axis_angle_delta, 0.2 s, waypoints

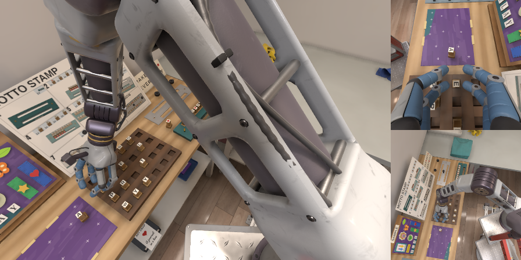R 469 494 54, -50 28 -82, 49 87 0, 26, tips 18 -21 147, 18 21 147, -18 21 146, -18 -21 147. Base. Head 2 52. Camera 278 193 578, 61 2 -79, 4 -100 0

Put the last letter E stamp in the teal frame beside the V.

position: 0.0 0.0 -1.2; gripper: 1.8; thumb: 0.0 0.5 0.0; index: 0.0 -0.5 0.0; middle: 0.0 -0.4 0.0; ring: 0.0 0.6 -0.1
base: 0.0 0.0 0.0
head: 0.1 0.0
